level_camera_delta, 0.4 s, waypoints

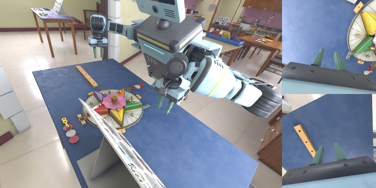R -244 384 925, -1 100 0, 84 1 54, 34. L 154 388 452, 0 100 0, -71 0 70, 34. Base. Camera 495, 8 58 81, 99 -14 0

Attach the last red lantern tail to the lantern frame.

R496502500500498499500 L495501500500500499500 B544472500
